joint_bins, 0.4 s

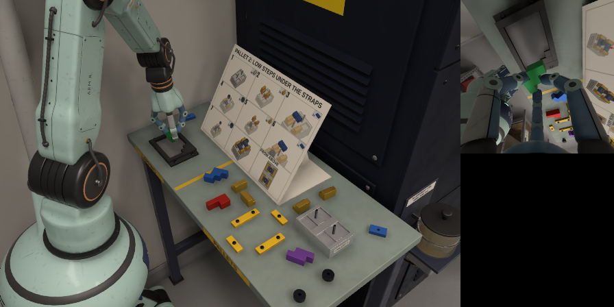R joints -44 12 127 -16 36 99, 270 246 960, 5 -4 -100, 73 -68 7, 25, tips 0 -24 146, 13 7 146, -20 12 147. Torso joints 280. Base. Camera 10 -697 1679, 32 69 -65, 89 -46 -4

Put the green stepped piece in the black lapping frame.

121 152 130 114 105 161 19 128 128 128 129 128 128 128 128 128 128 128 128 128
